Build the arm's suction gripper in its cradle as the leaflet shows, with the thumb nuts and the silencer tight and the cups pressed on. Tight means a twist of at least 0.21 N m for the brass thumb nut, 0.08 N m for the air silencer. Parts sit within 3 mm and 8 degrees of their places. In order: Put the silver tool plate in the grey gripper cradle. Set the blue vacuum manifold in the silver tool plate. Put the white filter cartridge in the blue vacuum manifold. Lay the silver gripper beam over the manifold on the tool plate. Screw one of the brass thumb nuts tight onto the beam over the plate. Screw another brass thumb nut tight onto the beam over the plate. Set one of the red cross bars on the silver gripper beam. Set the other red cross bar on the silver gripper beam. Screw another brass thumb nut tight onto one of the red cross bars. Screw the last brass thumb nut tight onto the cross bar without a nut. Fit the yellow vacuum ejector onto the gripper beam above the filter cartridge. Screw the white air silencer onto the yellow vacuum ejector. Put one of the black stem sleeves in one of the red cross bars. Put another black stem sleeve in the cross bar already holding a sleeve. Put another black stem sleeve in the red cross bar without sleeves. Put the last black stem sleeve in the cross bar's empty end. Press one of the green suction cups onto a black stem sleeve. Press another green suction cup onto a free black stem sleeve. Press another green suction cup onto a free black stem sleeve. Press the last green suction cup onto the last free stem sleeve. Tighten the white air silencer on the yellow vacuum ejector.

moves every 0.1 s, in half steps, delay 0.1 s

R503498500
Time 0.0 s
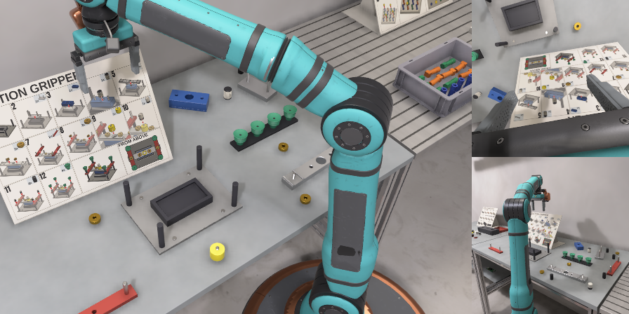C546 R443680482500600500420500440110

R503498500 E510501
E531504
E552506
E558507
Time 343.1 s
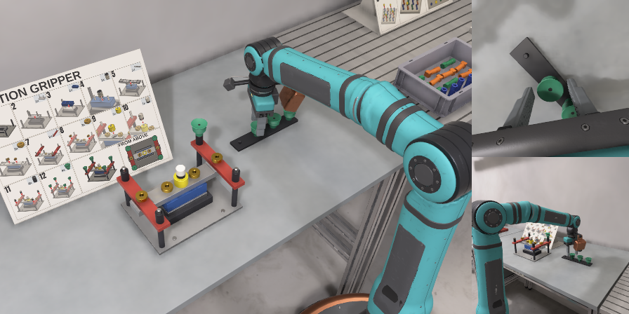C546 R529750524500600500482500598053

hold
hold
hold
R500498498500500500470
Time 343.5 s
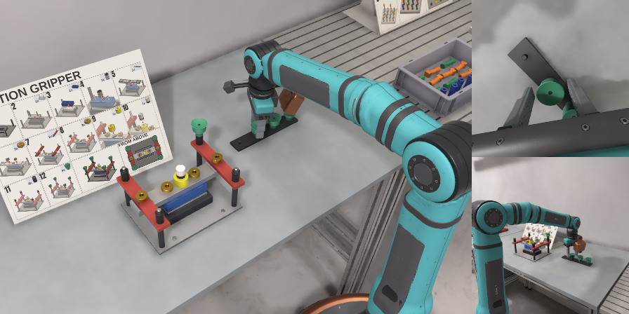C546 R529751524500600500482500598053

hold
hold
hold
hold
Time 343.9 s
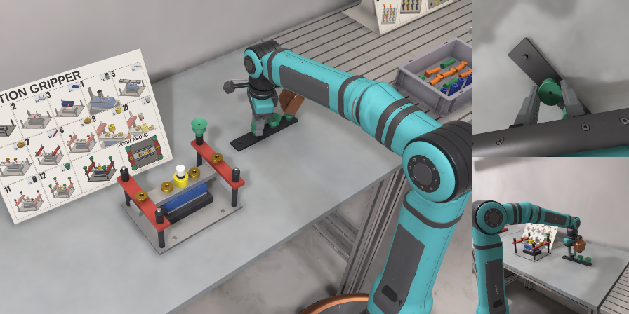C546 R529751523500600500482500598030

hold
hold
R500472498
R501444496
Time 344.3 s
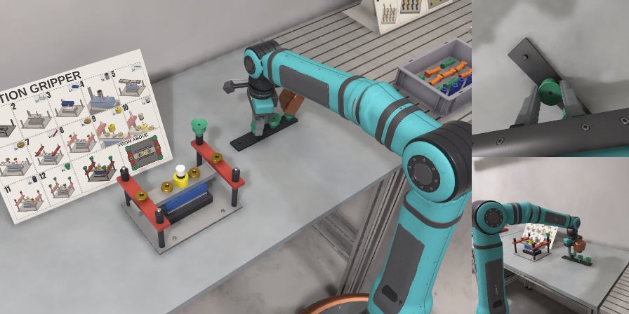C546 R529750524500600500482500598033

R496414479
R490400455
R482406421
R474420396500498500500
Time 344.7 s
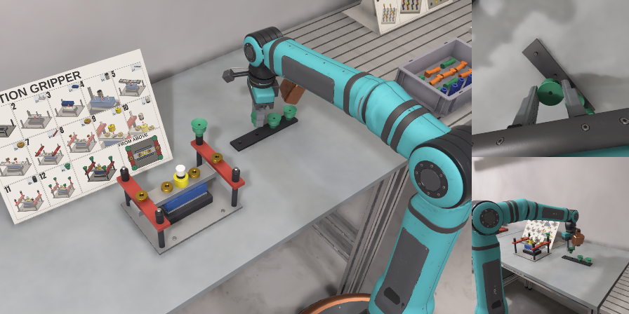C546 R527736518500600501482499598036

R469434379
R468440372
R467440372
R467442372498498500500
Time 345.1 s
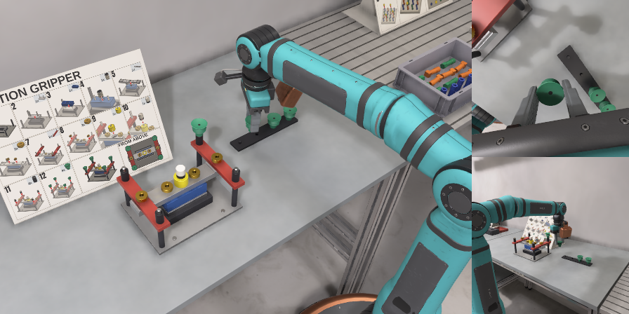C546 R522725498500600501481499598038

R468442370
R468442370
R469448368500498502500
R468460371498496502500
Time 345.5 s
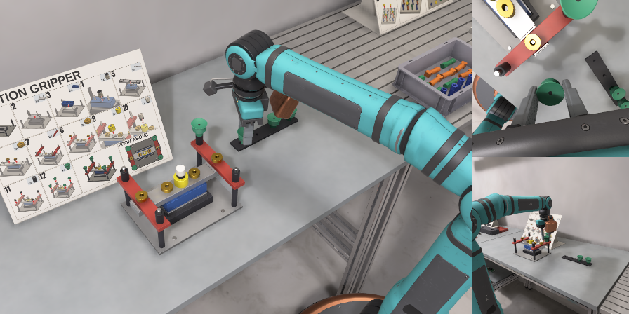C546 R516716476501600501481499598038

R473480389
R479498414
R488506449
hold
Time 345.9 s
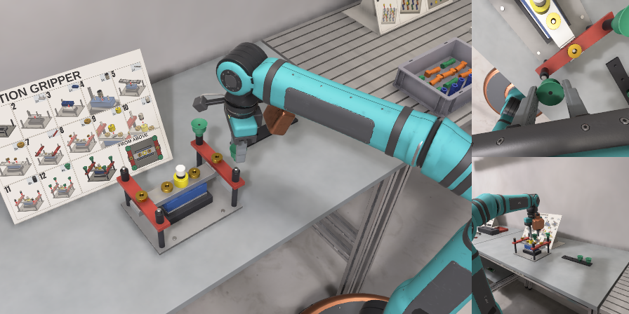C546 R512714462500600501479499598038

hold
hold
hold
R500508498
R500516498
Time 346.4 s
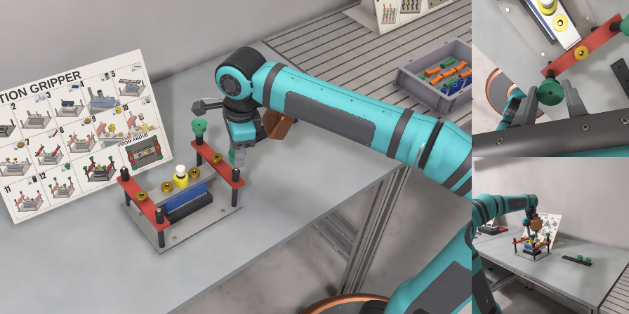C546 R512715460500600500479500598038

R502522498
R502520498
R502518498
R502516498
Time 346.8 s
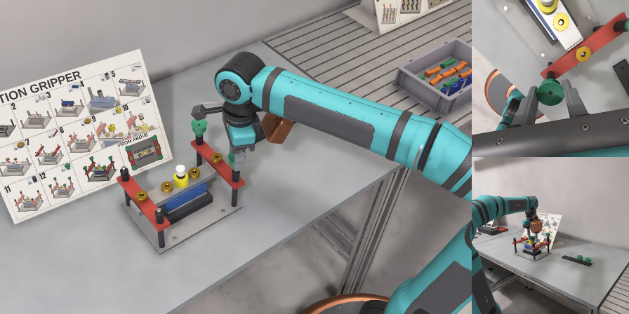C546 R512718460500600500479500598038

R500516498
R500518498
R500516498
R500520498
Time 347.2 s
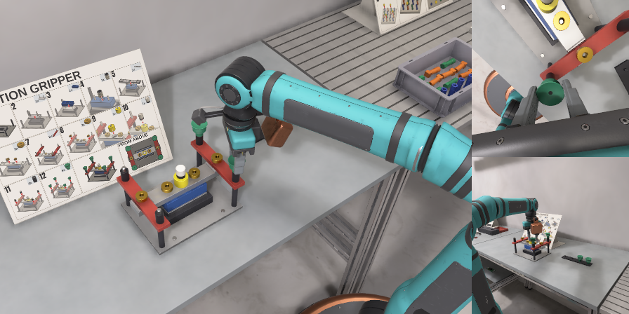C546 R512720460500600500479500598038

hold
hold
R500506498
R500496498
R500494498
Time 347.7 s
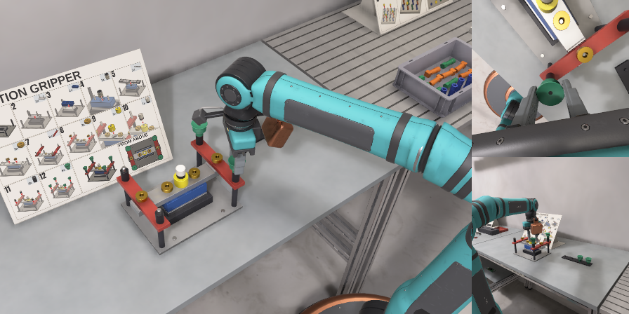C546 R512720460500600500479500598038

R500494498
hold
hold
R500494498502500500512
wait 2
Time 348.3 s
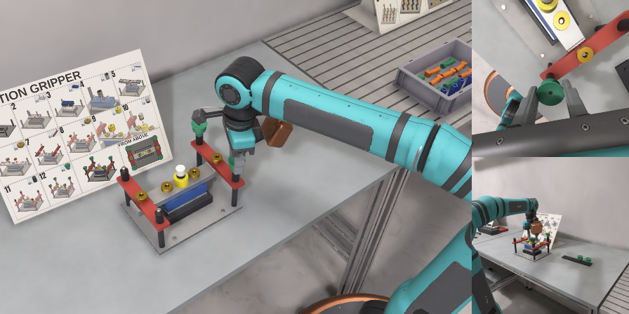C546 R512720460500600500479500598050

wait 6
R504498499
hold
hold
hold
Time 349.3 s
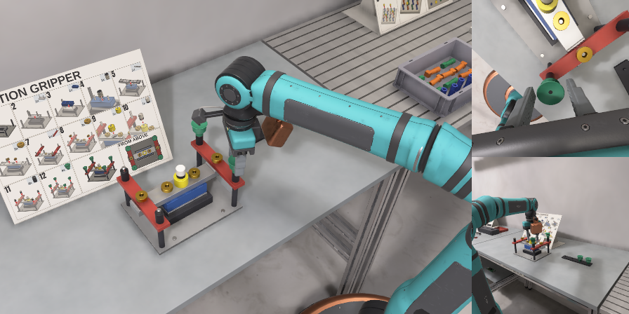C546 R512720460500600501479499598050

hold
R502474500
R504452509
R518446541
R531460576
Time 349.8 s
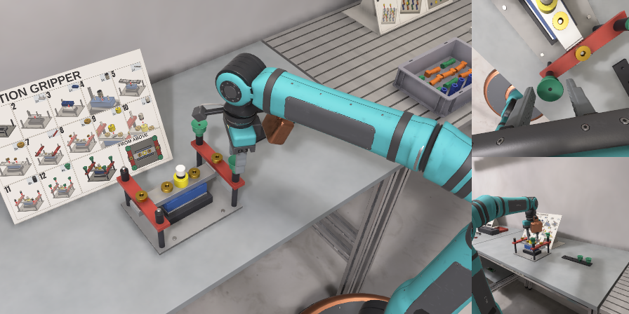C546 R513716461500600501479499598050

R543490605
R547514616
R550536619
R551548617
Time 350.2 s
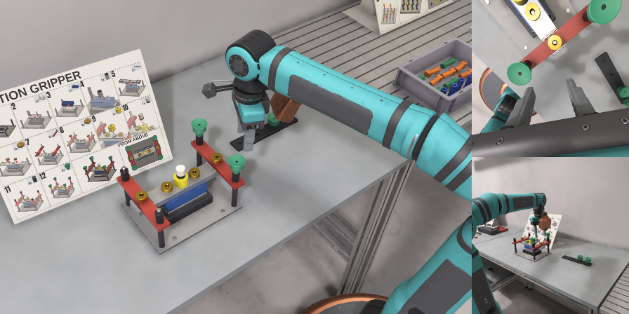C546 R518713475500600500479500598050

R549554617
R549556615
R549558615
R549558615502500498503
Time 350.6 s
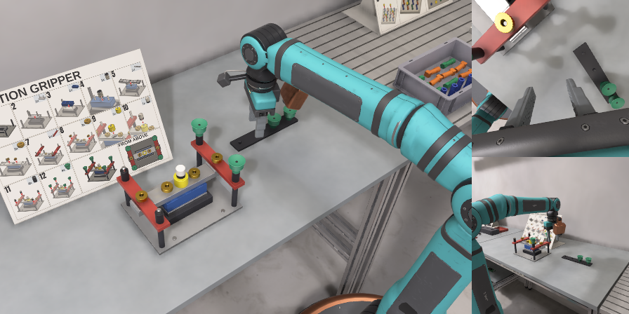C546 R527723497500600500479500598050

R549560615
R547558614
R547560614
R545556612
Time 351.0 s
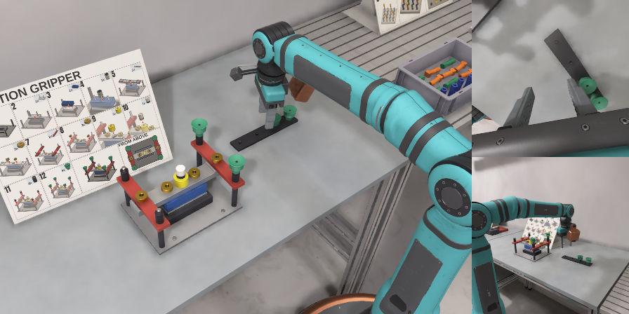C546 R534733516500600500479500598053

R539548594
R531538572
R520522541
hold
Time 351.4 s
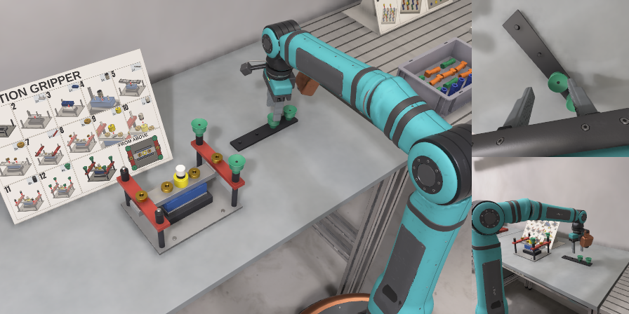C546 R540741531500600500479500598053

hold
hold
R500498500500500500500
hold
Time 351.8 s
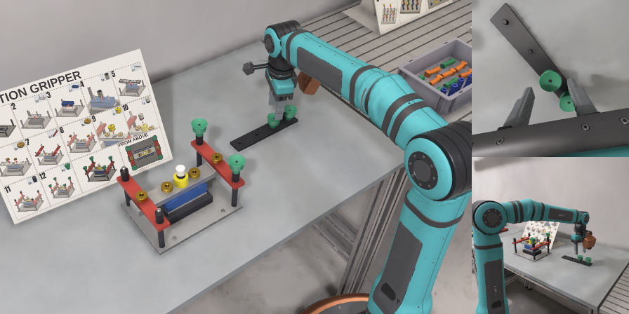C546 R541742533500600500479500598053

R500508500
R498524498
R498538498
R498544498
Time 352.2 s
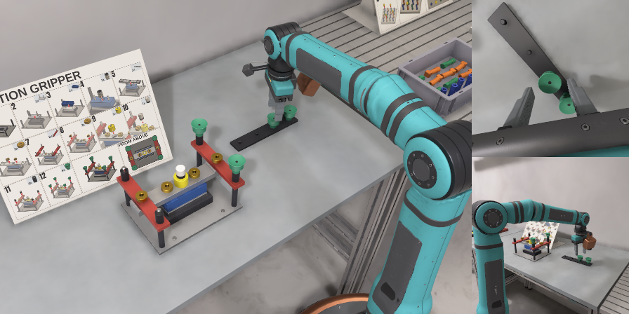C546 R541744533500600500479500598053

R500538498
R500526498
R500514498
hold
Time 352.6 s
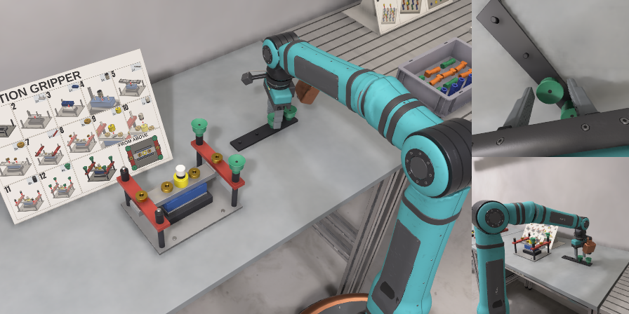C546 R541750533500600500479500598053

R500500498
hold
R500498498500500502470
hold
hold
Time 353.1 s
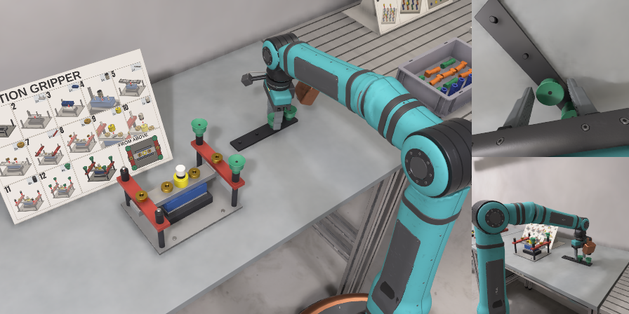C546 R541751533500600500479500598045

hold
hold
hold
hold
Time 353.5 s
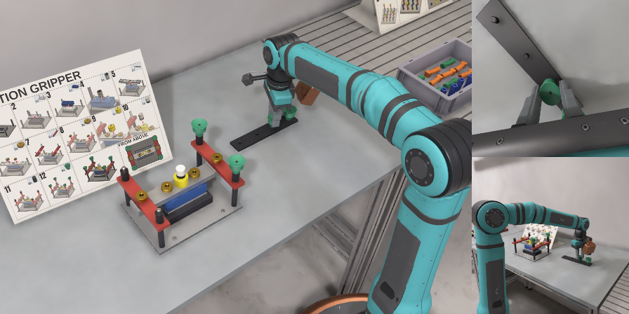C546 R541751532499600499479500598029

R502472500
R498446498
R488412487
R471398473
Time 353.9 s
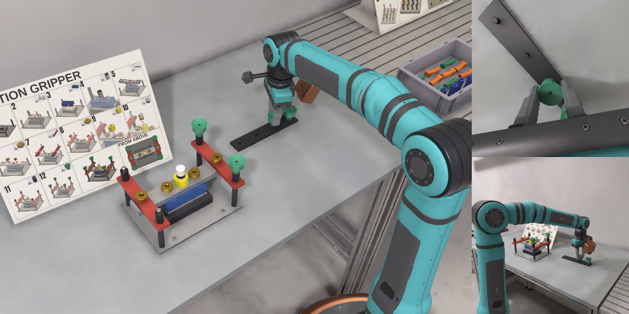C546 R541746533499600500479500598035

R447400454
R425412439
R411422428
R406426423
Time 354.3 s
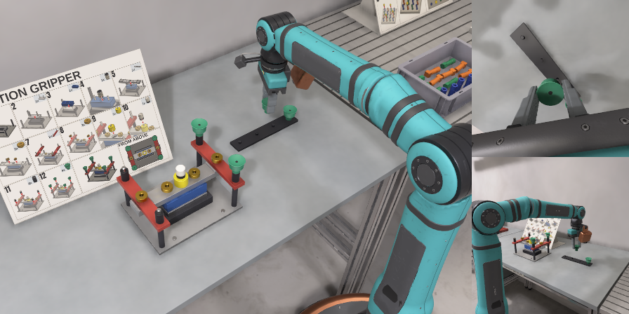C546 R532731525500600500479500598037

R404428422
R405428420
R404428422
R406430421
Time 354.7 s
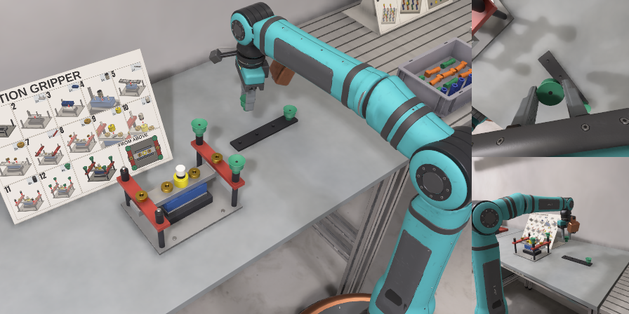C546 R516719513500600501479499598038

R405434420
R401442419
R397462417
R394480414
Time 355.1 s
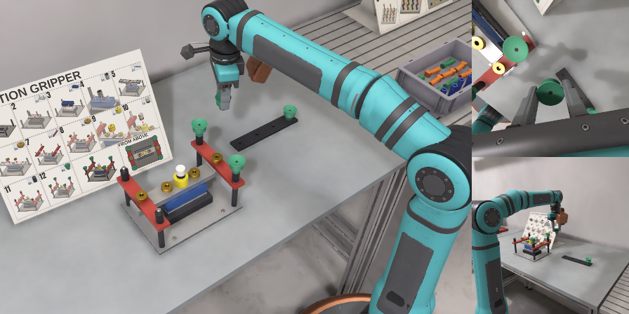C546 R500708500500600501479499598038

R392492412
R391500409
R391508409
R390514411
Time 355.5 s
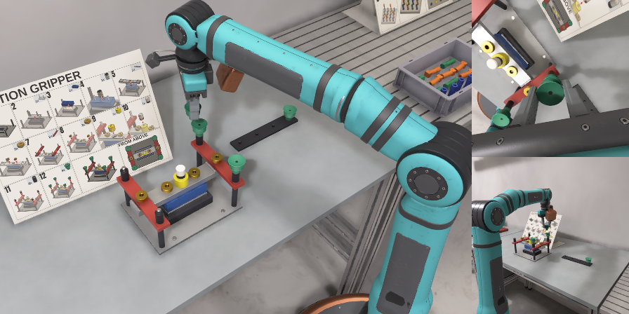C546 R484707487500600501479499598038

R392520412
R392522413
R392524412
R396524414
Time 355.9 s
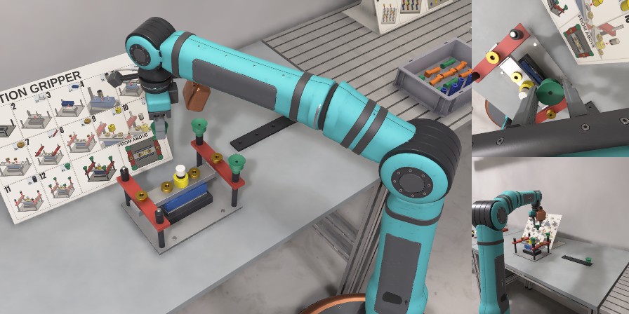C546 R463710471500600501479499598038

R413524428
R436522445
R464516468
hold
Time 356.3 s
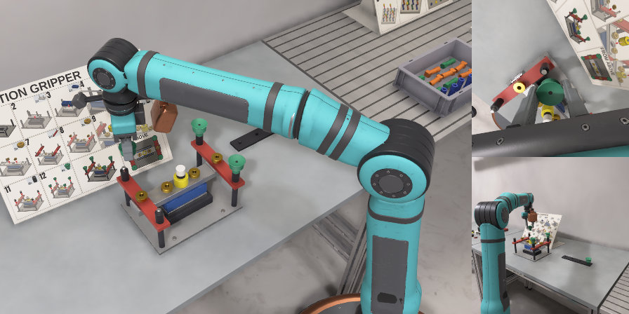C546 R449714460500600500479500598038

hold
hold
hold
R502506500
R504514501500500498500
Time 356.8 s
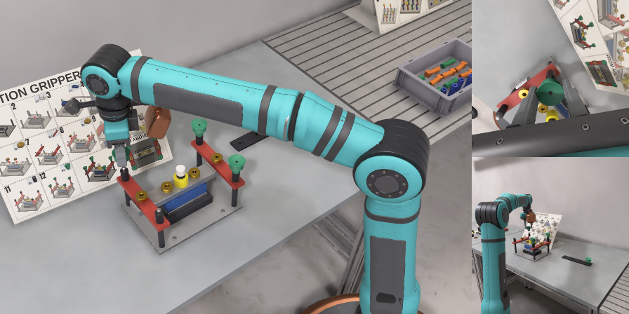C546 R448715459499600500479500598038

R504518499
R504518499
R502516498
R502516498
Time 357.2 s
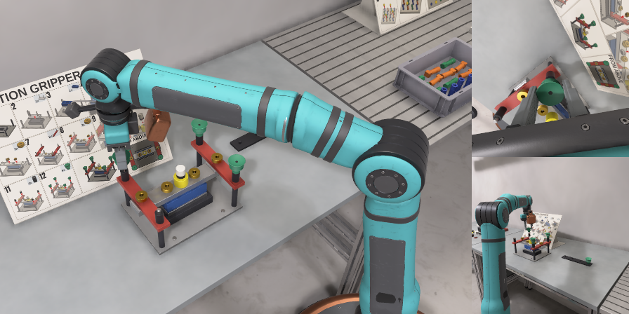C546 R448718459500600500479500598038

R502516500
R502518500
R502516500
R502518500
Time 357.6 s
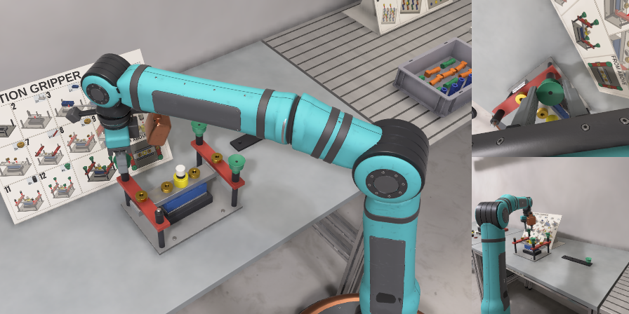C546 R448720459500600500479500598038

R502520500
R502516500
R502506500
R502494500
R502492500500500500500
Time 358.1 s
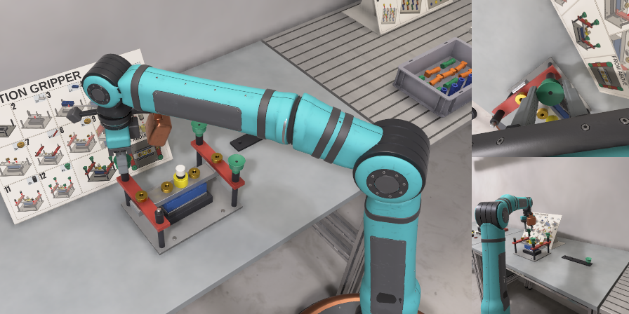C546 R448721459500600500479500598038

hold
hold
hold
R502492498500500500512
hold
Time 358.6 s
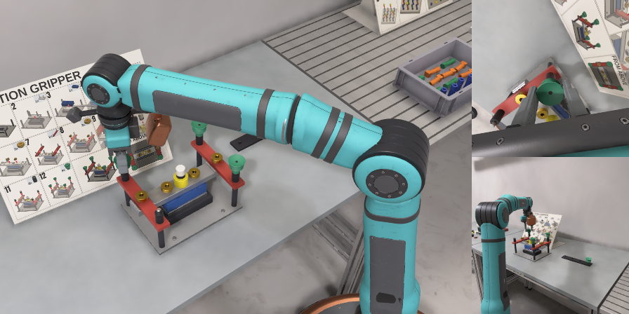C546 R448720459500600500479500598040

hold
R502496500
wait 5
R504496499
hold
hold
R504474501
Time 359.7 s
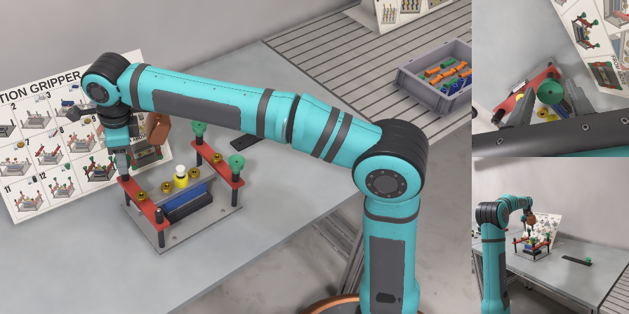C546 R448720459501600500479500598050

R509452506
R537446526
R569456551
R593474571
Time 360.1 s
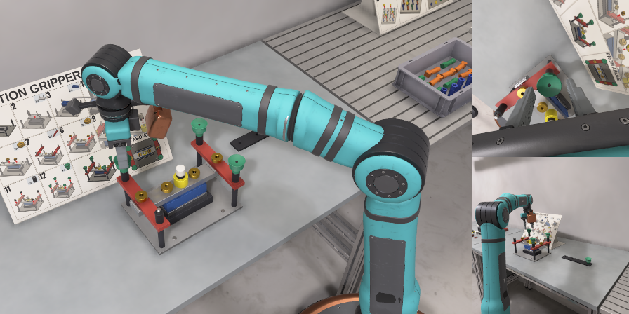C546 R449714460501600500479500598050

R604486579500502500500
R607494582
R609498582
R609498584
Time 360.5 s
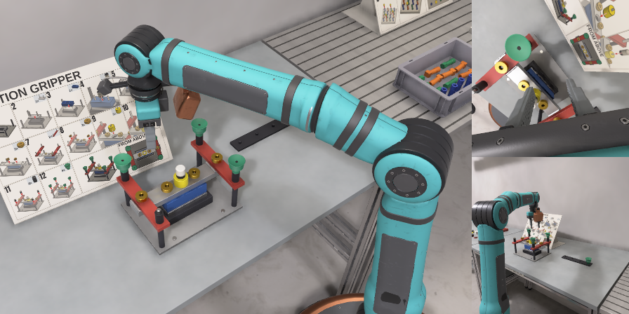C546 R467711474500600499480501598050

R609498584
R609498584
R609498584
R609502584502502500500
